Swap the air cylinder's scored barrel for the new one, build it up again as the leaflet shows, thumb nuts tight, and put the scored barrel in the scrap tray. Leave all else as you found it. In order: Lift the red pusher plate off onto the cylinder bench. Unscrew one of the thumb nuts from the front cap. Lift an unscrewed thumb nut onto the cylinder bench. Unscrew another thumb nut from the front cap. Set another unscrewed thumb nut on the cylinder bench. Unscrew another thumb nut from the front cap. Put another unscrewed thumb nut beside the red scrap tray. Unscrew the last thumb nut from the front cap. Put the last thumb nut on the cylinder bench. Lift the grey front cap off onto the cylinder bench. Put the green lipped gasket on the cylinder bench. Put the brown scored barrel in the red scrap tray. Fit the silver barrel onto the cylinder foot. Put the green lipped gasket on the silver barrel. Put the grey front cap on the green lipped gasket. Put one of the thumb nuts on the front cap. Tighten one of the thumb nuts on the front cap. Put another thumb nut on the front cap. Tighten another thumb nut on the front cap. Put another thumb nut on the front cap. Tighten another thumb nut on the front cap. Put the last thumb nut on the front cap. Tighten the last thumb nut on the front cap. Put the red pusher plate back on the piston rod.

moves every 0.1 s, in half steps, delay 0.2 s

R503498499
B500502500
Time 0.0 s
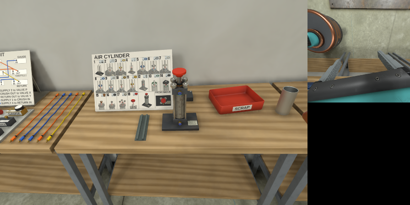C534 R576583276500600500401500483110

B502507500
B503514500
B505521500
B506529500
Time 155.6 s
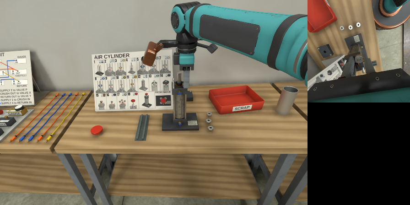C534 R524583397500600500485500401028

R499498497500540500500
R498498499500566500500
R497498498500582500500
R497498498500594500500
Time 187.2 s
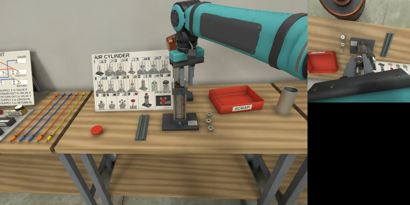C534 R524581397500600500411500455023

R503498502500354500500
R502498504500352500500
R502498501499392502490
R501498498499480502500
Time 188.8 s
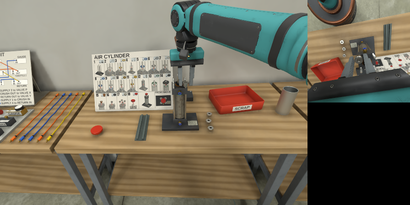C534 R523581396500600500401500516025

R504498500500368500500
R504498500502360501500
R504498500502358501494
R503498502502356501500
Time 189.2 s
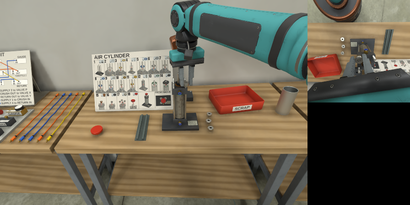C534 R524581396500600500406500466023

R503498502500354500500
R502498504500352500500
R501498503500356500490
R500498500499426502500
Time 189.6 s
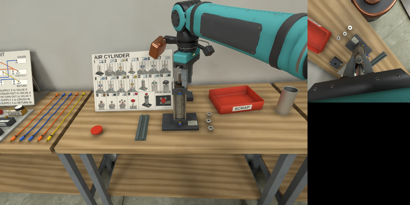C534 R524581397500600500459500409022

R499498497499516502510
R499498495499594502506
R499498495500632500500
R499498495500644500500
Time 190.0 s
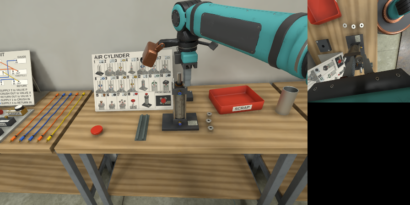C534 R524581397500600500492500400032

R499498495500646500500
R499498495500644500500
R499498495500642500500
R498498496501642498500
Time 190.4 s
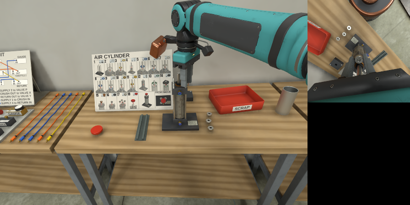C534 R524581397500600500423499436028

R495498497501642498500
R497498498501594498497
R499498497500510500500
R504498498500430500474
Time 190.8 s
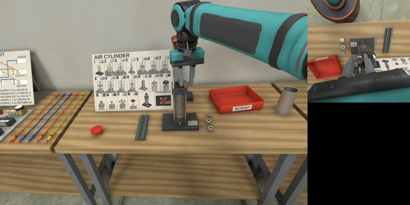C534 R523581396500600500400500509028

R505496499500382500500
R504496500500364500500
R504496500500358500500
R504494500500356500500
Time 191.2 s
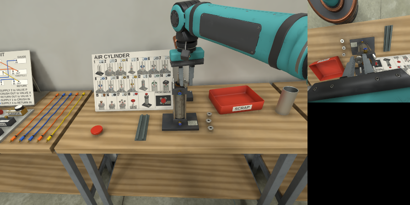C534 R524581396500600500403500478023

R503494502500354500500
R503494502499354502500
R502492504499352502500
R501492503499366502500
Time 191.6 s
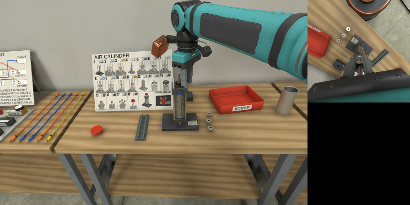C534 R524581397501600500449500414022

R502496501500406500500
hold
hold
hold
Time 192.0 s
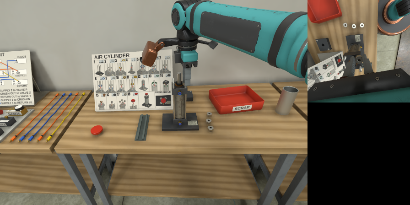C534 R524581398500600500514500401022

hold
R501476498
R501456498
R501444498
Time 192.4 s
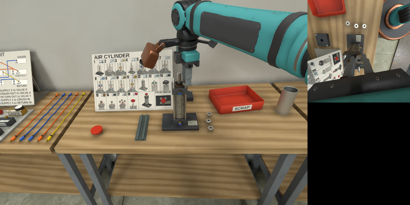C534 R524581397500600500518500402022

R504448498500502500500
R511468497500510500500
R519490495500518500500
R530514492500530500500
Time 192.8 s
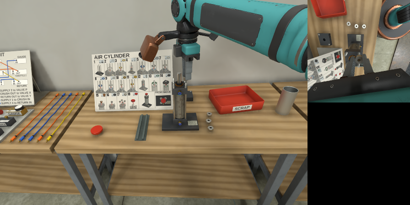C534 R524573398500600500518500402022

R538530490500538500500
R546540490500544500500
R548544489500548500500
R548546489500550500500
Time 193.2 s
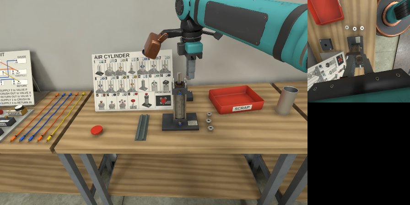C534 R529575397500600500501500400022

R547548491500552500500
R547548491501552498500
R546548490503552499500
R546550490503552499500
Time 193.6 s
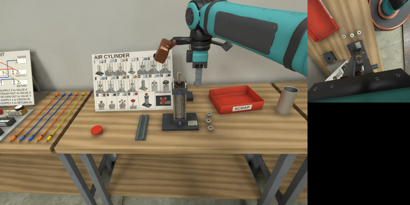C534 R537583395500600499473499404022

R545550492502552501500
R545550492500552500500
R543550491500552500500
R541550490501552498500
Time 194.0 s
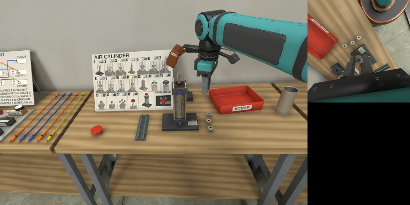C534 R544592394500600500446500416022

R543552491501552498500
R541554490501550498500
R540554491500550500500
R540554491500552500500
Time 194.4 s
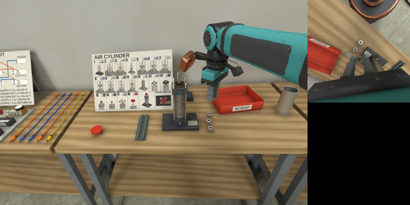C534 R551600393500600500424500435022

R539554493500552500500
R537554492500552500500
R535556493501552498500
R533558492501552498500
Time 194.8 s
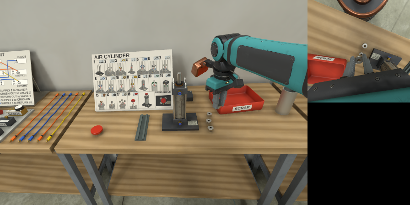C534 R557609392499600500409499459022

R530560492501550498500
R526560492500548500500
R519558495500546500500
R512556495500536500500
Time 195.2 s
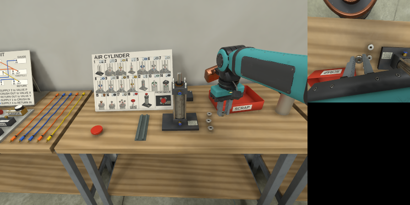C534 R562619391500600500401500487022

R507554497501524498500
R504548498
R501540498500504500510
R501524498
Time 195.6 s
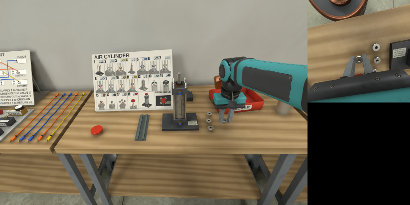C534 R564628391500600500400500507022

hold
R501502498
hold
hold
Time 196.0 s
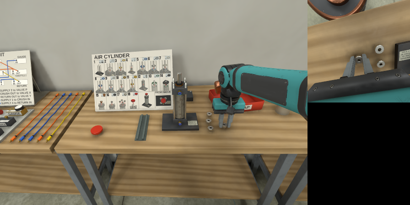C534 R564633391500600500400500507028

hold
hold
R499474497
R499446497500500500540
R498408499500500500540
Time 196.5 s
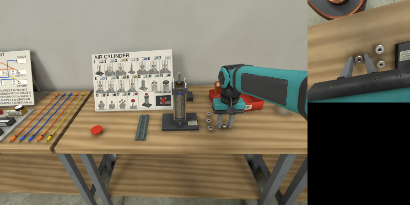C534 R564632391500600500400500507032

R497382501500500500533
R493364500
R487354502
R476352505
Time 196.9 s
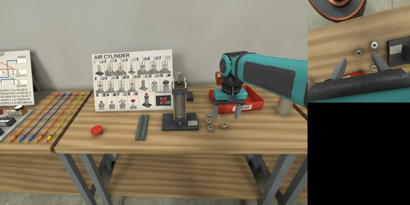C534 R564616391500600500400500507074

R467354508500500500500
R452358511
R441364514
R422374519
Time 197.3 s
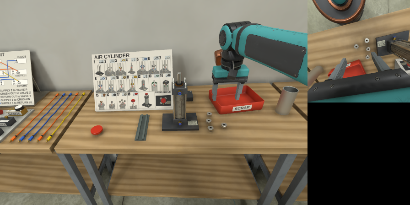C534 R559593392500600500400500507074

R405388523
R387410530
R374432532
R366458534
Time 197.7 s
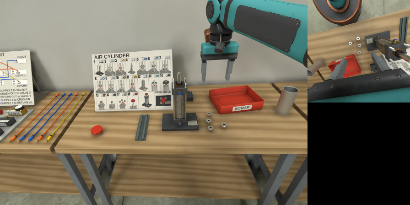C534 R546574396500600500400500507074

R366480534
R385496529
R410506523
R443506513
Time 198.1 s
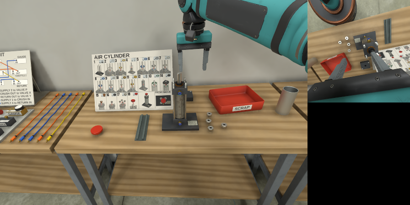C534 R525569402501600500400501507074

hold
hold
hold
hold
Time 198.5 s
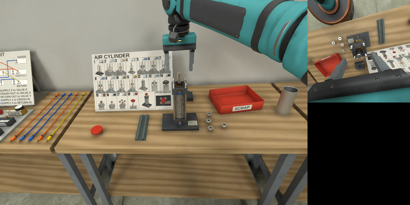C534 R518570404500600500400500507074

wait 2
R501516498
R501536498
R501558498
R501570498
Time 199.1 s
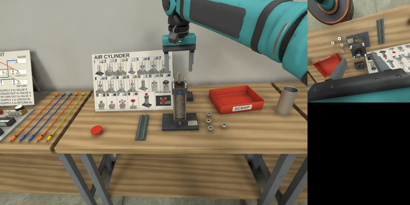C534 R518572404500600500400500507074

R501572498
R501570498
R502560497
R502546497
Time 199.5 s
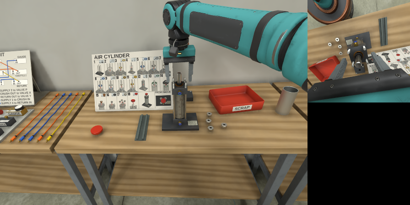C534 R518584404500600500400500507074

R502526497
R501512498
hold
R501500498500500500460
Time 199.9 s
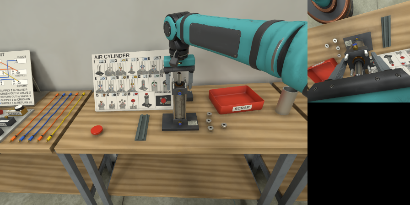C534 R518590404500600500400500507074

R501498498500500500460
R501498498500500500460
R501496498500500500490
R501496498500500500490
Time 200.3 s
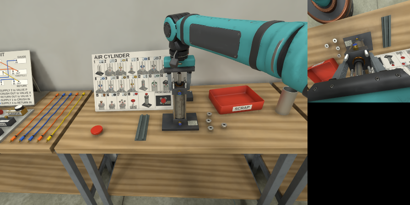C534 R518590404500600500400500507059

R501496498502500501490
hold
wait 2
R501498498500500500500
hold
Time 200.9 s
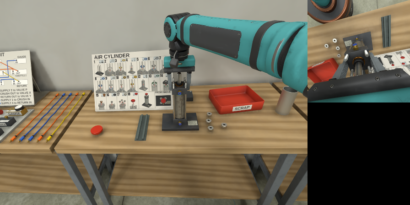C534 R518590404500600500400500507059

hold
R501482498
R501466498
R501440498
R501418498
R501402498
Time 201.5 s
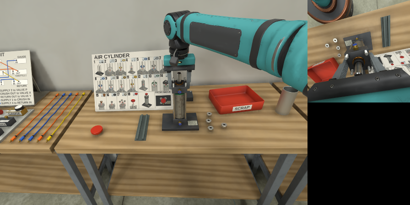C534 R518586404500600500400500507059

R501394498
R501402498
R501420498
R501450498
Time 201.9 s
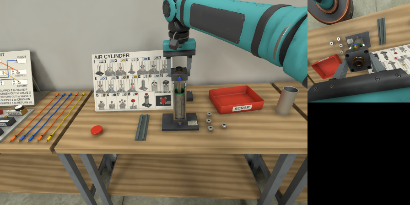C534 R518571404500600500400500507059

R501474498
hold
hold
hold
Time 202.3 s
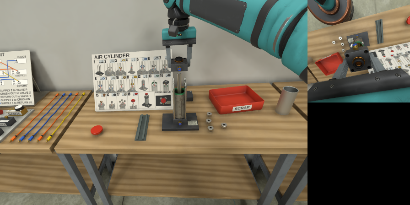C534 R518565404500600500400500507059

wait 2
R484494495
R463492492
R429500486
R401510483
R380524480
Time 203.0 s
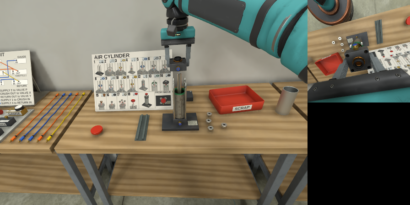C534 R515565403500600500400500507059

R369536478
R367548477
R369556478
R373564478
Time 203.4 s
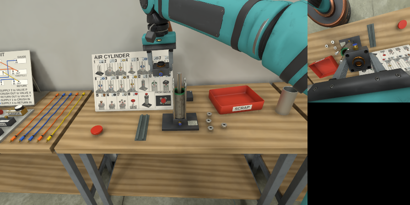C534 R496569401500600500400500507059

R378574479
R384584480
R393594481
R403604484
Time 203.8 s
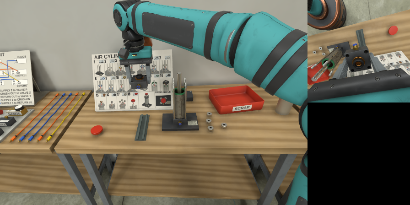C534 R475580398500600500400500507059

R414612484
R428622488
R442628489
R458628492
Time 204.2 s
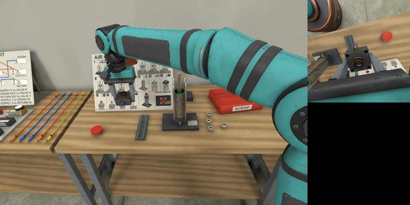C534 R459598395500600500400500507059

R474622494
R486600496
R495576497
R499550497
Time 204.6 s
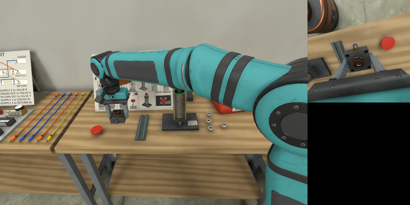C534 R452619394500600500400500507059

R501536498
R503526499
R503522499
R503516499
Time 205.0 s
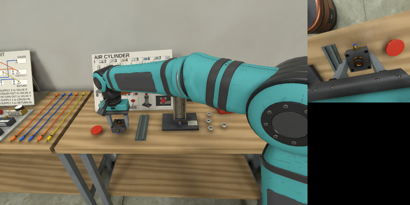C534 R451628394500600500400500507059

R501514498500500500515
R501508498
hold
hold
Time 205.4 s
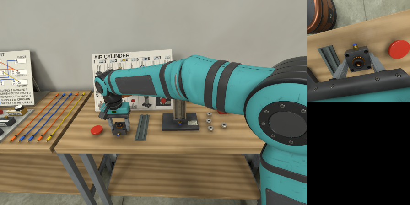C534 R451631394500600500400500507074

hold
hold
R503474499
R503450499
R504416498
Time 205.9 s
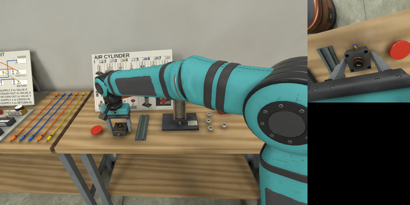C534 R451632394500600500400500507074

R505392499
R510374499
R516364500500500500494
R527360502
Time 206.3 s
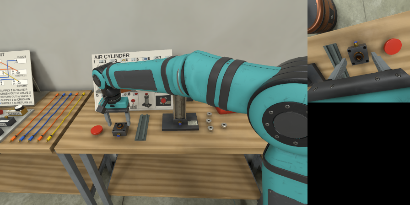C534 R452619394500600500400500507074

R536362503
R550366506
R563372507
R580382510
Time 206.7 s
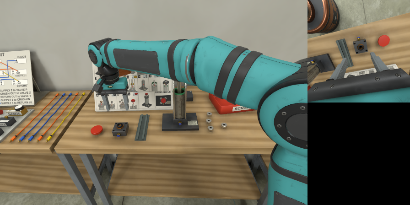C534 R455597395500600500400500507068

R593394511
R607410515
R618422517
R627440517
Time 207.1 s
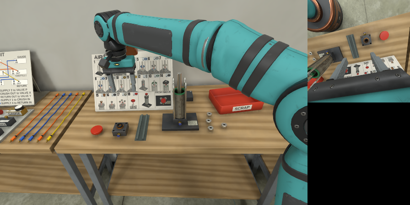C534 R468579397500600500400500507068

R634454517
R639468517
R640482518
R638494519
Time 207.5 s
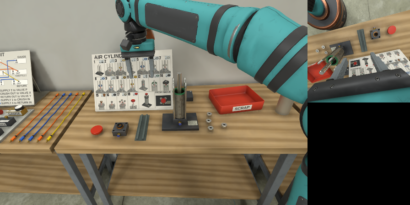C534 R488570399499600500400499507068

R631504518
R610508514
R584510511
R553506506
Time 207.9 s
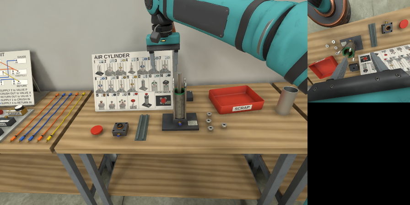C534 R509569402499600500400499507068

hold
hold
hold
hold
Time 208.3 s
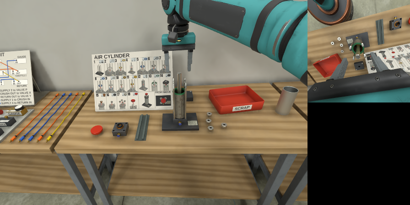C534 R518570404500600500400500507068

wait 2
R501520498
R503544499
R503568499
R503580499
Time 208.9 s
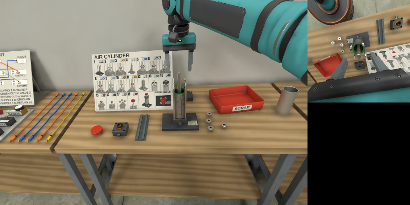C534 R518571404500600500400500507068

R502584497
R502582497
R502568497
R501550498
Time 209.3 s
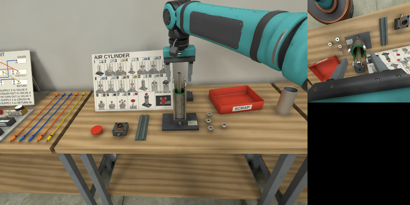C534 R518584404500600500400500507068

R501528498
hold
hold
R501500498502500501493
